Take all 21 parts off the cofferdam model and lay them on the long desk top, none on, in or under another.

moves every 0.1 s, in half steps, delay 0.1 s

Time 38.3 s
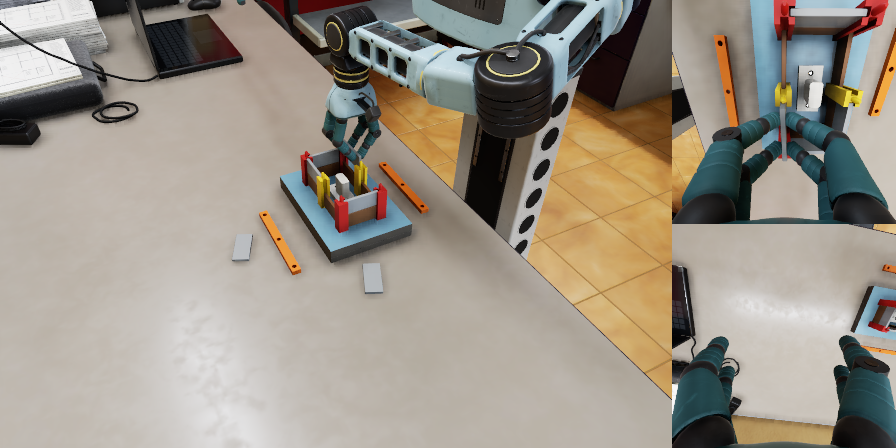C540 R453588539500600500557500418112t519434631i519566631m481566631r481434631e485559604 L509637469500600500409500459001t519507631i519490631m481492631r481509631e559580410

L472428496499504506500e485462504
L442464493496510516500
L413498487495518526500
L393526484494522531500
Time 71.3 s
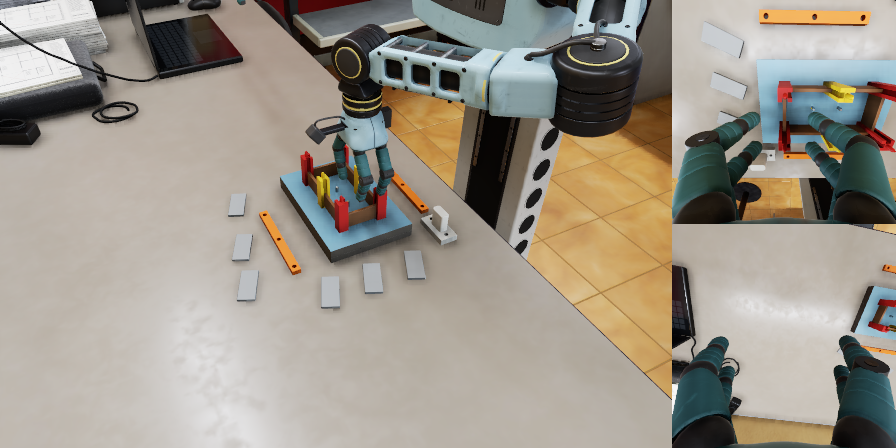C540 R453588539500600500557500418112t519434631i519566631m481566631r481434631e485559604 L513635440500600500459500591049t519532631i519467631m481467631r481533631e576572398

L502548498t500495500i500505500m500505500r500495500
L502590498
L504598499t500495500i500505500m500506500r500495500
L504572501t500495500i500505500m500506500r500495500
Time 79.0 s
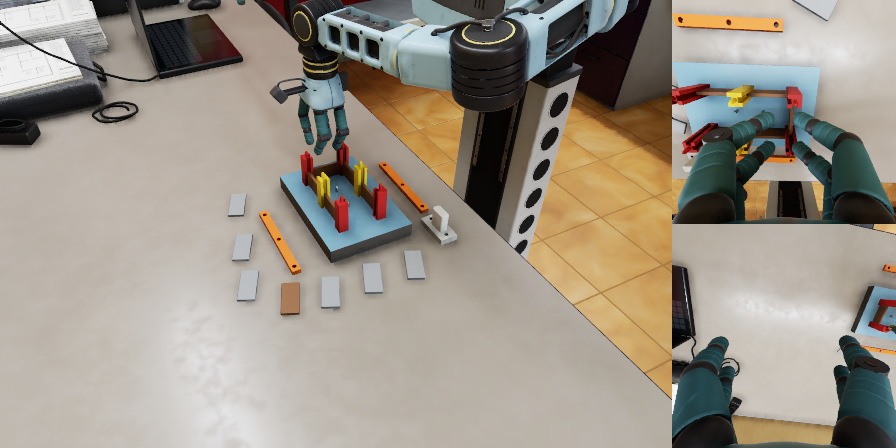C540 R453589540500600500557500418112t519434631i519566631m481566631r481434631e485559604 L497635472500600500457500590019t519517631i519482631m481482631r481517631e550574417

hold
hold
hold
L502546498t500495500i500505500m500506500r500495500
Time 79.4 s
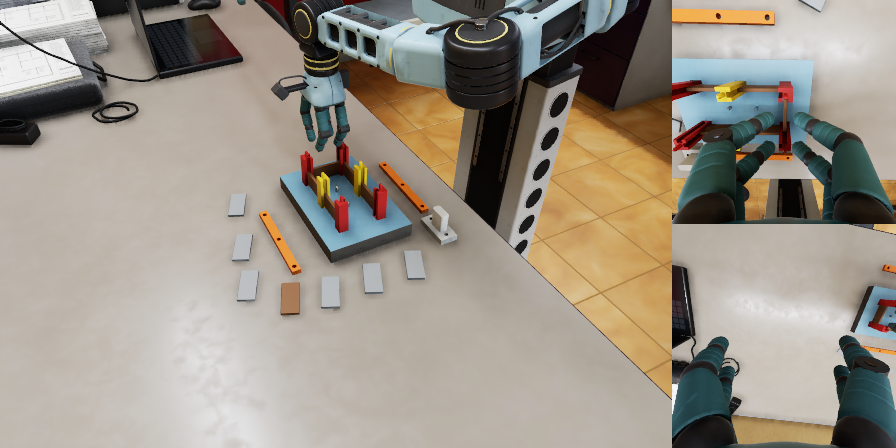C540 R453588539500600500557500418112t519434631i519566631m481566631r481434631e485559604 L497636474500600500458500591019t519517631i519482631m481482631r481517631e549574418

L502588498
L502596498t500495500m500506500r500495500
L502572498t500495500i500505500m500506500r500495500
L502538500t500495500i500505500m500506500r500495500
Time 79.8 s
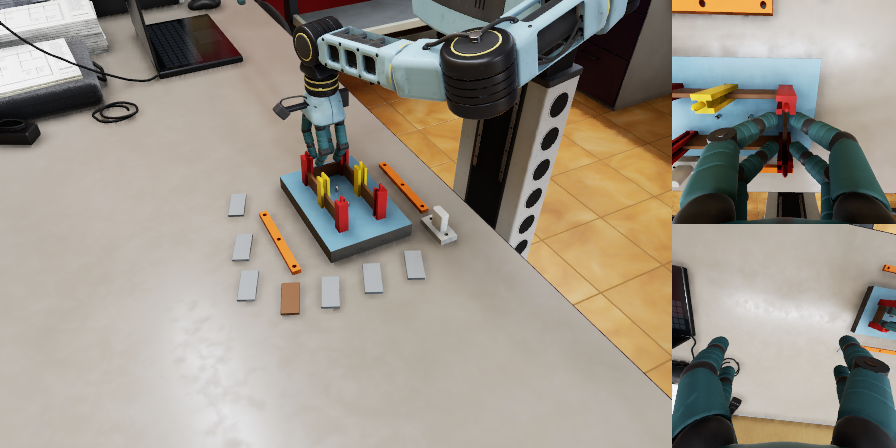C540 R453588539500600500557500418112t519434631i519566631m481566631r481434631e485559604 L497647474500600500458500591010t519513631i519486631m481487631r481513631e550579420

Lt500495500i500505500m500506500r500495500
Lt500500499i500505500m500501499r500499500
Lt500497499i500503499m500505498r500496498
Lt500493497i500509496m500511495r500490495
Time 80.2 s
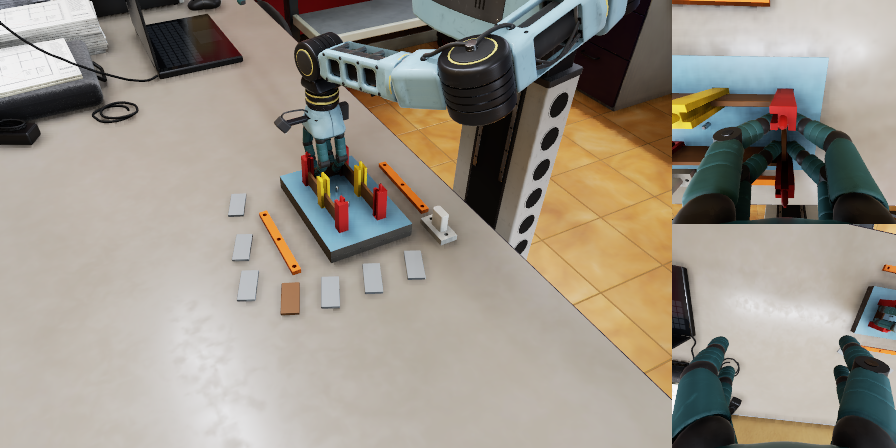C540 R454588540500600500557500418112t519434631i519566631m481566631r481434631e485559604 L497651474500600500458500591003t519509631i519490632m481491632r481510632e550581420

L502498498t500489495i500514493m500517492r500484492
L502486498t500489495i500515492m500517491r500483492
L502466498
L502434500
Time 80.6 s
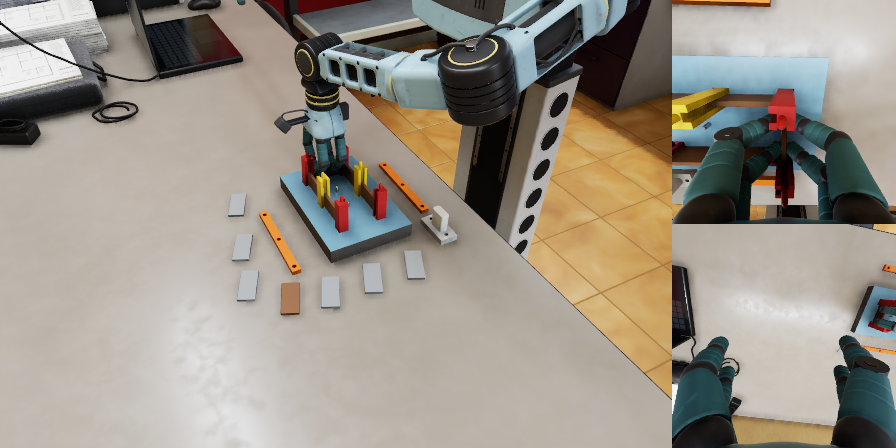C540 R453589539500600500557500418112t519434631i519566631m481566631r481434631e485559604 L497651473500600500458500591001t519508631i519491631m481492631r481509631e550581420

L504406501
L502390498m500516492
L505390493
L510410467504492502500
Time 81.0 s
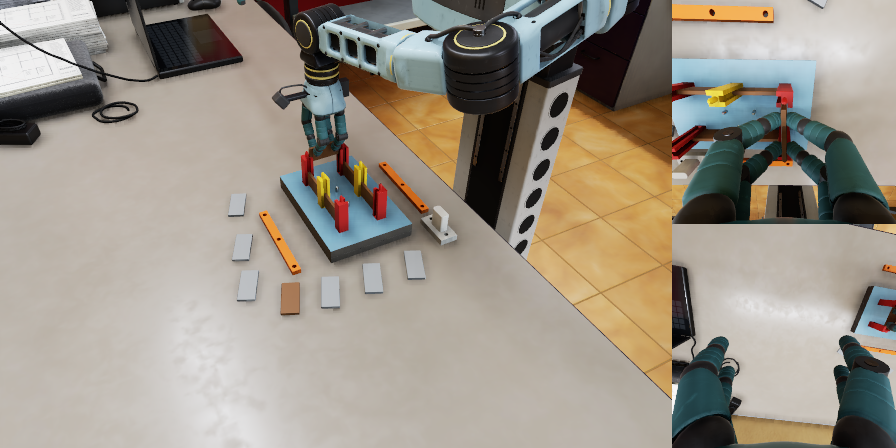C540 R453588539500600500557500418112t519434631i519566631m481566631r481434631e485559604 L497637474499600500458500591001t519508631i519491631m481492631r481509631e550575418

L518438438505482507500
L524472408508472513500
L528496391510466515500
L531512385512462518500
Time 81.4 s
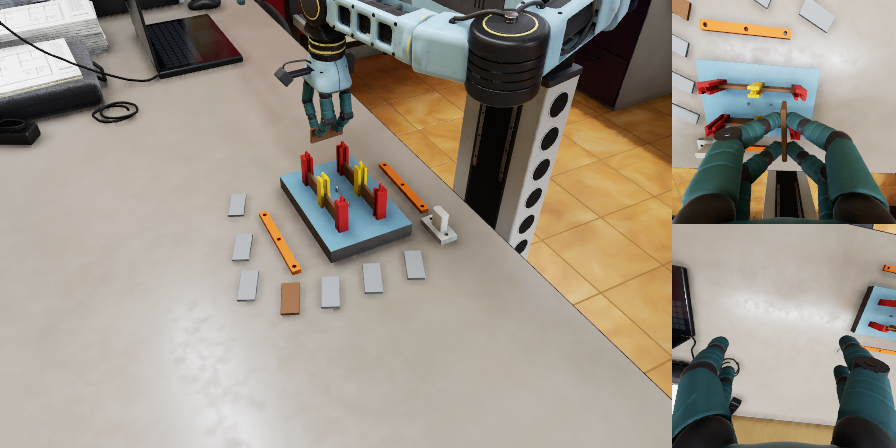C540 R453589540500600500557500418112t519434631i519566631m481566631r481434631e485559604 L499625465495600503450495587001t519508631i519491631m481492631r481509631e557570410

L531520383512460518500
L531522385512460518500
L531524385512462520500
L531524385512462520500
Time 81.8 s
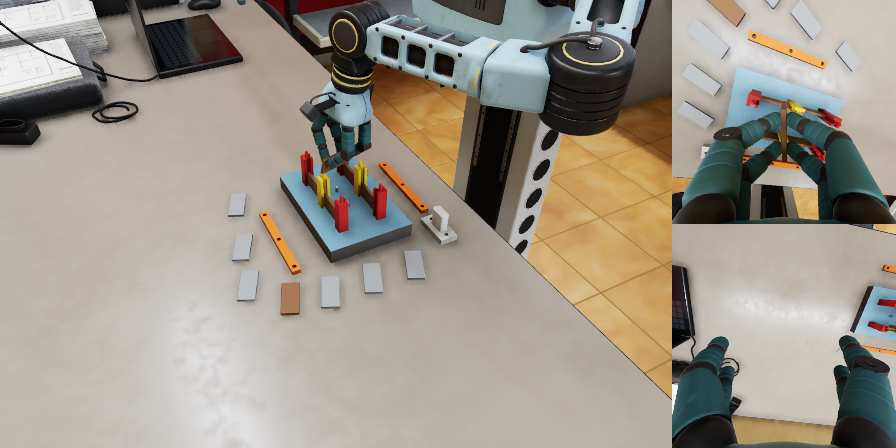C540 R453588539500600500557500418112t519434631i519566631m481566631r481434631e485559604 L503628445482598508433482572001t519508631i519491631m481492631r481509631e577573398

L531524383512462518500
L531522385512462518500
L531522385512460520500e596494494
L531524385512460520500
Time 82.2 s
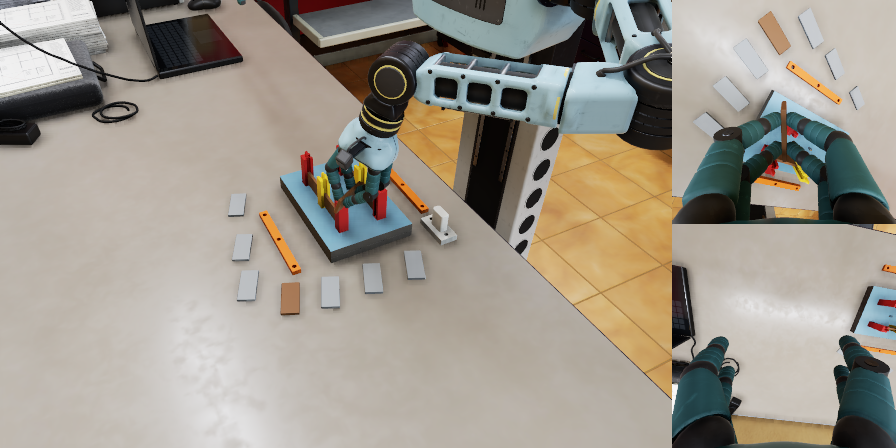C540 R454588539500600500557500418112t519434631i519566631m481566631r481434631e485559604 L508632424469595510421469553001t519508631i519491631m481492631r481509631e597574393

L531526387512460520500
L530534389512462520500
L527546397512462520500
L526566411512460520500
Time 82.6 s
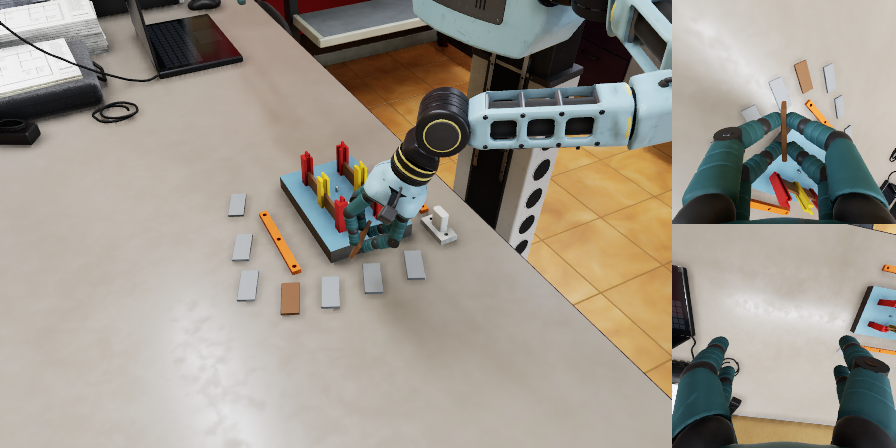C540 R454588539500600500557500418112t519434631i519566631m481566631r481434631e485559604 L513637404456590508415456530001t519508631i519491631m481492631r481509631e612573394

L521582430510462517500
L516590454508466515500
L509588475506474513500
L505572491
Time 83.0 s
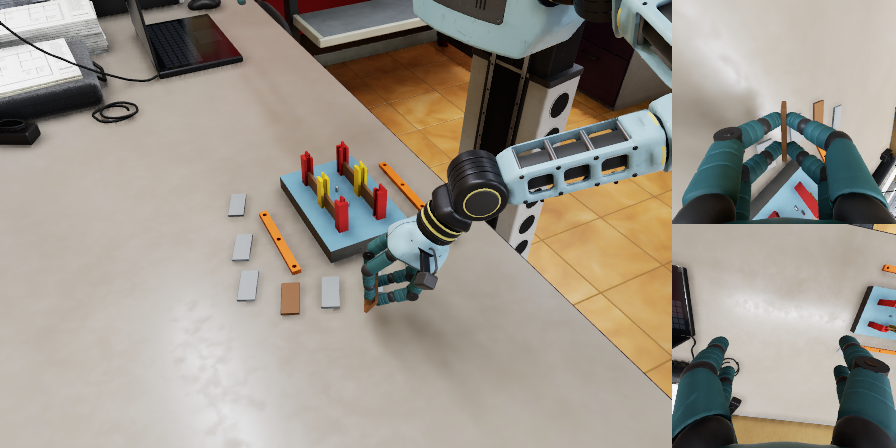C540 R454588539500600500557500418112t519434631i519566631m481566631r481434631e485559604 L516649390446584503416446507001t519508631i519491631m481492631r481509631e617576395

L502552498
L500528502500498502500
hold
hold
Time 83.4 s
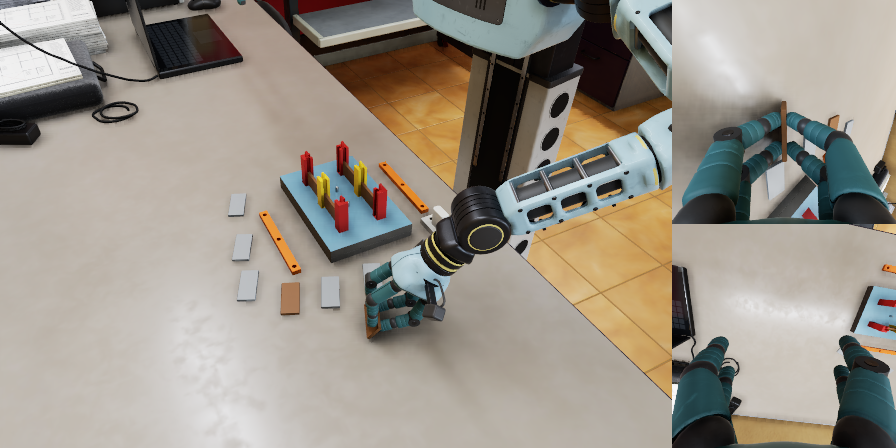C540 R454588539500600500557500418112t519434631i519566631m481566631r481434631e485559604 L517660389443582501418443501001t519508631i519491631m481492631r481509631e616580395

hold
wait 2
L500500502
hold
hold
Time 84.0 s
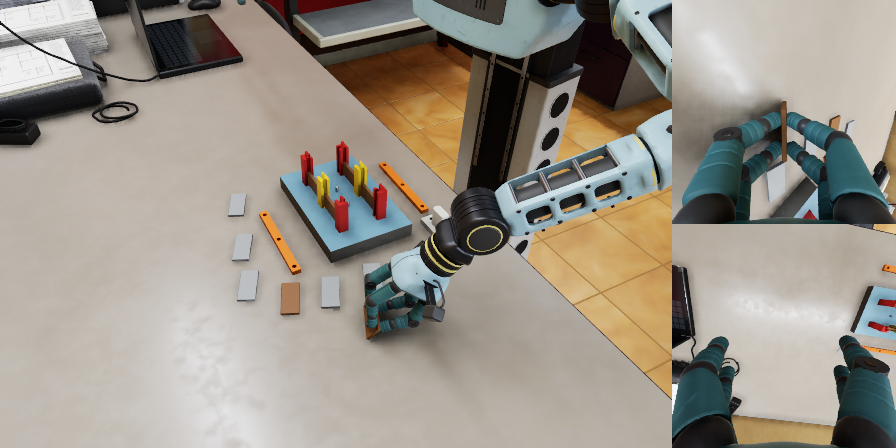C540 R454588539500600500557500418112t519434631i519566631m481566631r481434631e485559604 L516660389443582500418443501001t519508631i519491631m481492631r481509631e616580396

L502500502t500493497i500512494m500512494r500488494
L504500501t500498499i500504498m500504498r500496498
L510496501t500501500i500499500m500499500r500501500
L516492502t500503500i500497500m500497500r500503500
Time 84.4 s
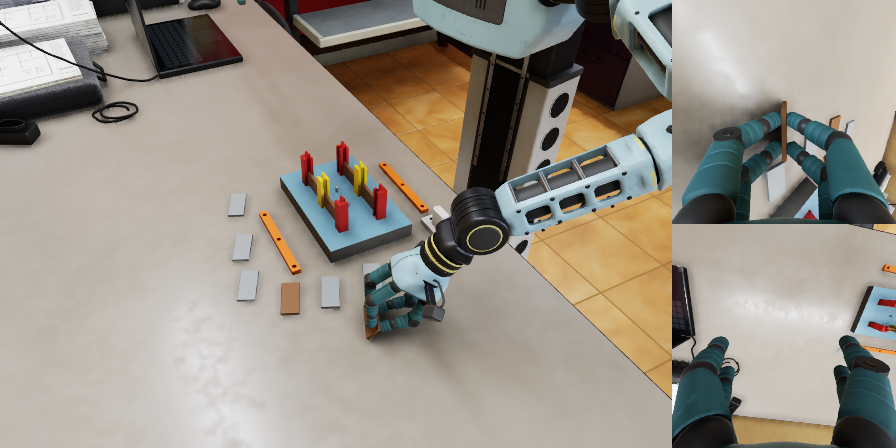C540 R454588539500600500557500418112t519434631i519566631m481566631r481434631e485559604 L517660389443582500418443501002t519509631i519491631m481491631r481510631e616580396

L522484501t500505500i500495500m500495500r500505500
L526472503t500508500i500492500m500491500r500508500
L521446513501496494500t500506500i500494500m500493500r500505500
L510420534504492488500
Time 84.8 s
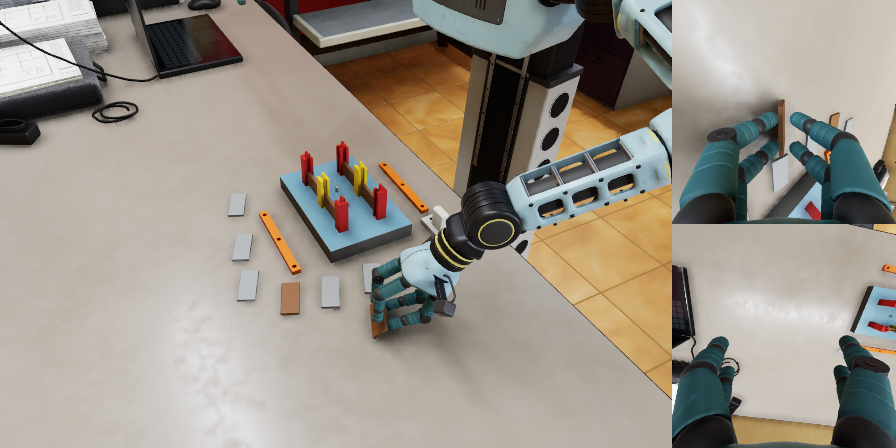C540 R454588539500600500557500418112t519434631i519566631m481566631r481434631e485559604 L520657389443582500418443501014t519515631i519485631m481485631r481516631e619578396

L498412566507484479500i500499500m500499500
L492418596508480471500e467486490
L489432616509476465500
L490442624507474463500
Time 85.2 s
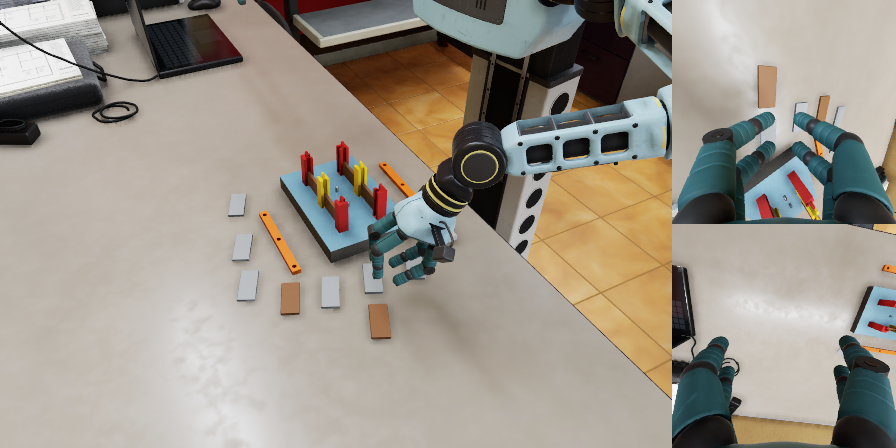C540 R454588539500600500557500418112t519434631i519566631m481566631r481434631e485559604 L520643401454589498412454491019t519517631i519483631m481483631r481517631e620574395

L491450630507474463500
L491458634507474463500
L491472636507476461500
L489484636507476463500e359518516
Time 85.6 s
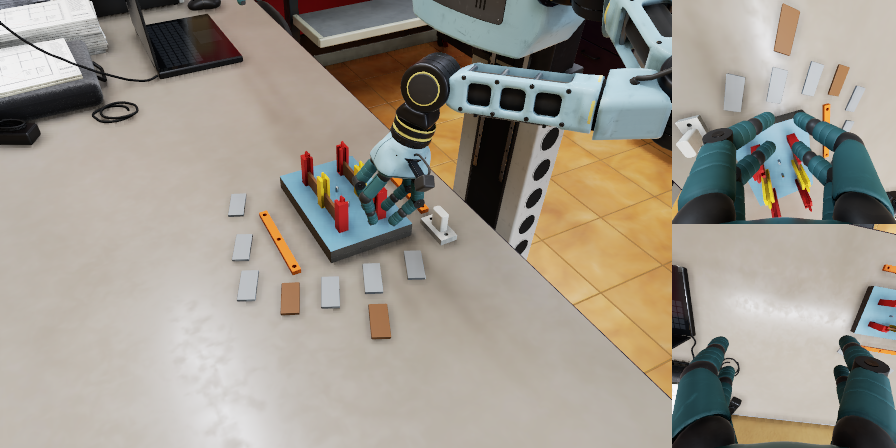C540 R454588539500600500557500418112t519434631i519566631m481566631r481434631e485559604 L519635423475597496407475474018t519517631i519483631m481483631r481517631e605576393

L489496630509476465500e363516529
L491504616508478469500
L496508592505486476500
R504498501 L499506568504492486500
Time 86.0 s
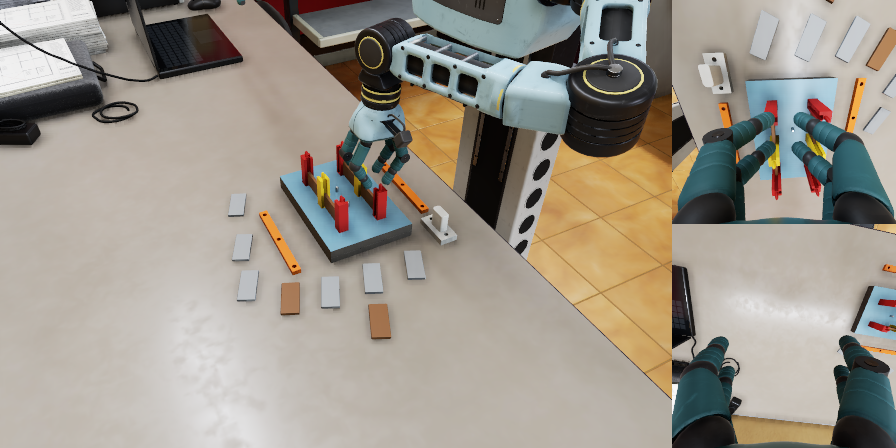C540 R453589539500600500557500418112t519434631i519566631m481566631r481434631e485559604 L517635445496600499408496461018t519517631i519483631m481483631r481517631e582579397

L501504540
hold
hold
L502500498500500500500
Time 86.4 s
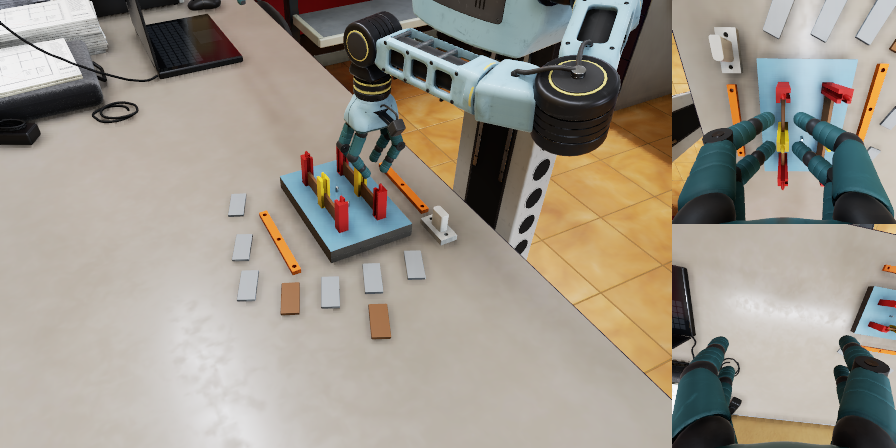C540 R454588540500600500557500418112t519434631i519566631m481566631r481434631e485559604 L517636452500600500409500458018t519517631i519483631m481483631r481517631e574581401

hold
L502506500t500496500i500504500m500506499r500495500
L504546501
L504586501t500496500i500504500m500505500
L506592501t500496500i500504500m500505500r500495500
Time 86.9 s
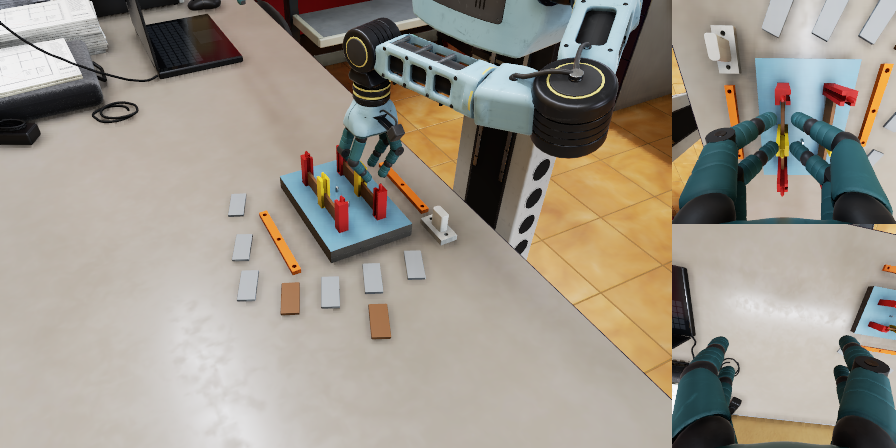C540 R453588540500600500557500418112t519434631i519566631m481566631r481434631e485559604 L517640452500600500409500458012t519514631i519486631m481487631r481513631e574582401

L504570499t500496500i500504500m500504500r500495500
L504538501t500496500i500504500m500505500r500495500
Lt500496500i500504500m500505500r500495500
L502504500t500498500i500504500m500500499r500501500
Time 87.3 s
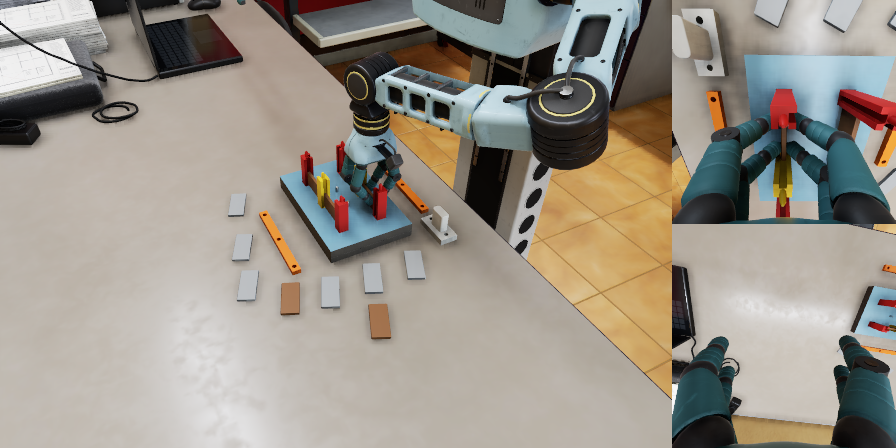C540 R453588540500600500557500418112t519434631i519566631m481566631r481434631e485559604 L517651452500600500409500458004t519510631i519490631m481490631r481510631e575587403

Lt500498499i500503499m500505498r500495498
Lt500495498i500509496m500511495r500489495
L502498500t500491495i500515492m500517492r500483491
L502486500r500483491
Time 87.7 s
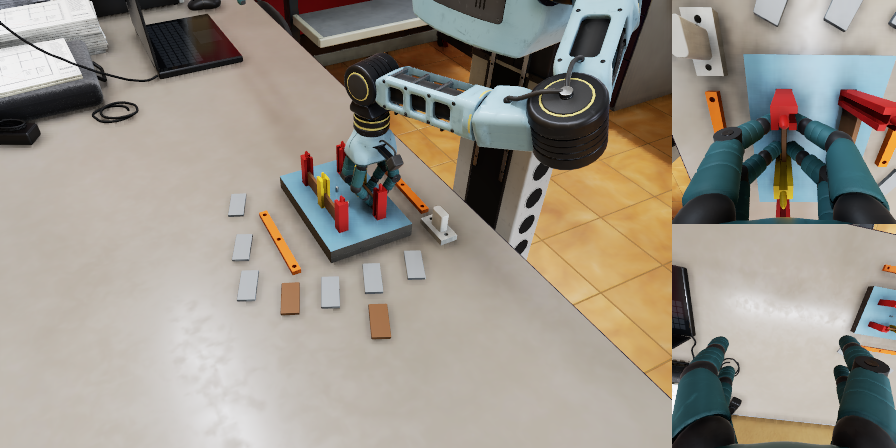C540 R453588540500600500557500418112t519434631i519566631m481566631r481434631e485559604 L517652452500600500409500458002t519509631i519491631m481491631r481509631e575587403

L502468500t500491496r500483492
L502436500r500484492
L502410498
L502392498
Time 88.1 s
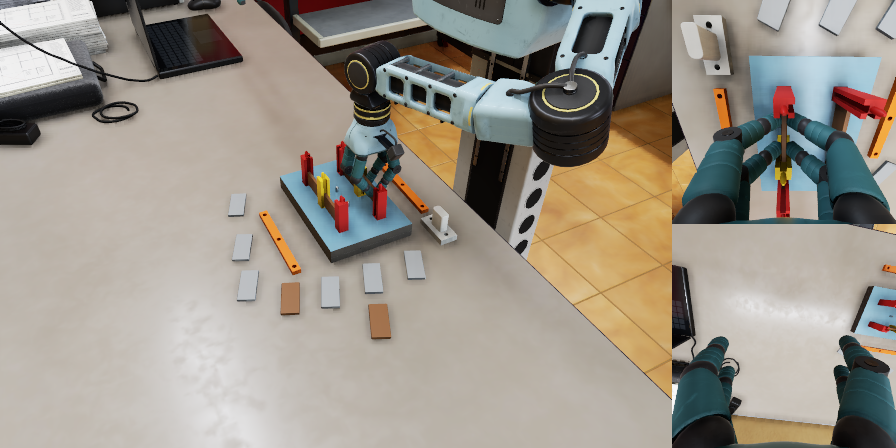C540 R453588540500600500557500418112t519434631i519566631m481566631r481434631e485559604 L517645452500600500409500458001t519509630i519492630m481492631r481508631e575585402

L505394495
L511416477499504504500
L518446452498508512500
L528484421495514520500
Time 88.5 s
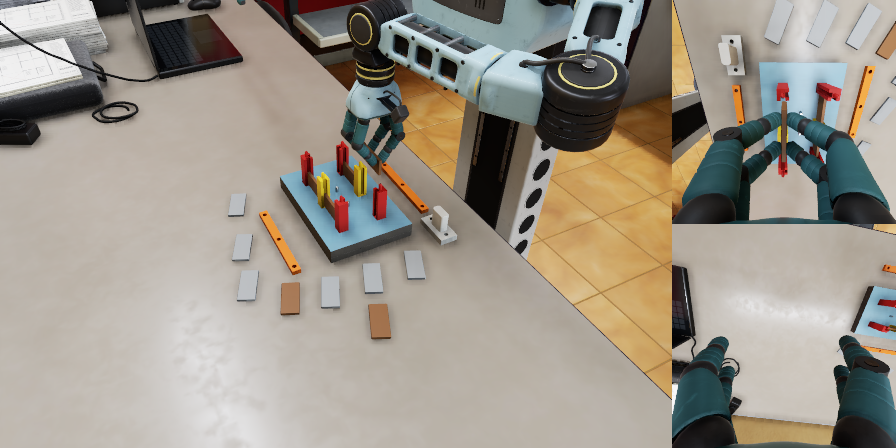C540 R453589540500600500557500418112t519434631i519566631m481566631r481434631e485559604 L518628450498600499409498459001t519508630i519492630m481492631r481508631e575579400

L535512398495520526500
L539534386492522529500
L541544384492522531500
L541548386492522533500
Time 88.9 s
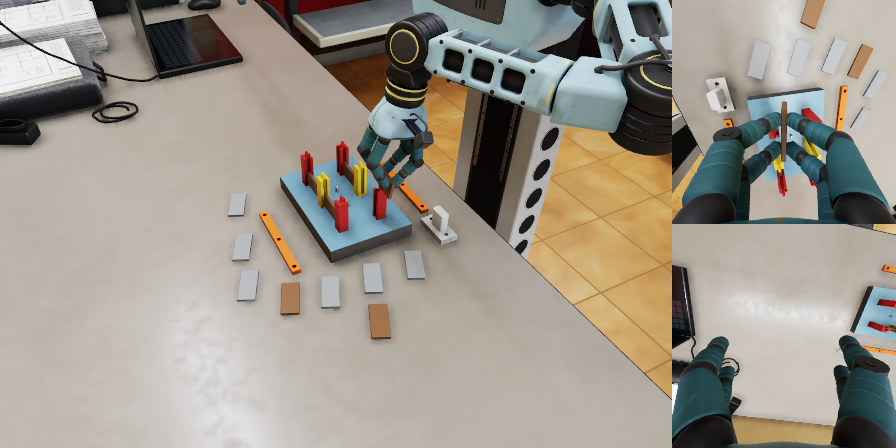C540 R454588539500600500557500418112t519434631i519566631m481566631r481434631e485559604 L523630433482598498406482470001t519508630i519492630m481492631r481508631e594576394

L541548386492524533500
L539550386492524533500
L538554390492524533500
L535566398494522533500
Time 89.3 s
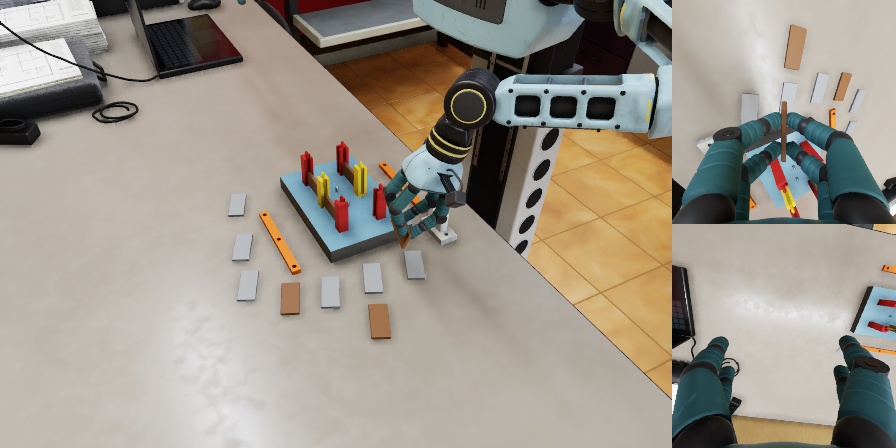C540 R454588539500600500557500418112t519434631i519566631m481566631r481434631e485559604 L529639413463593498408463485001t519508630i519491630m481492631r481508631e620573395

L532578409494520533500
L525584433492518527500
L517582458493514521500
L510566481496508514500
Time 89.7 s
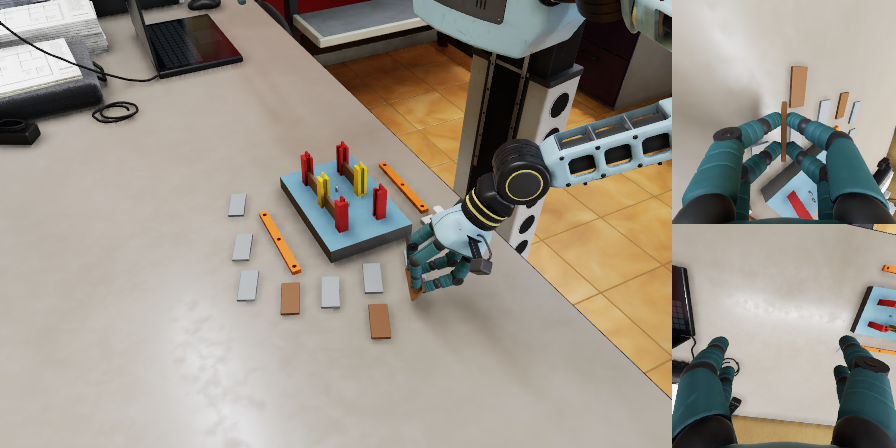C540 R454588539500600500557500418112t519434631i519566631m481566631r481434631e485559604 L533652398447585500415447498001t519508630i519491630m481492631r481508631e631571399

L505548493
L502528498
hold
hold
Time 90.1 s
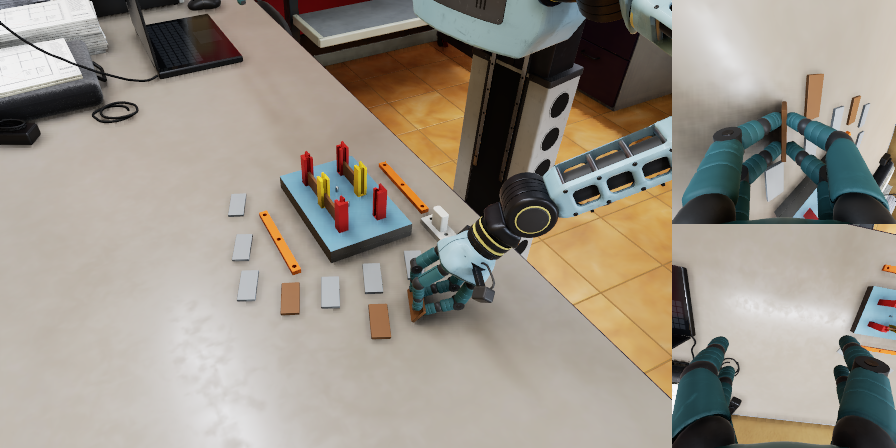C540 R454588539500600500557500418112t519434631i519566631m481566631r481434631e485559604 L534660396443582501418443501001t519508630i519491630m481492631r481508631e630573399

hold
Lt500494497i500511495m500513494r500488494
L504498501t500498499i500504498m500504498r500496498
L510496501t500501500i500499500m500499500r500501500
L514492502t500503500i500497500m500497500r500503500
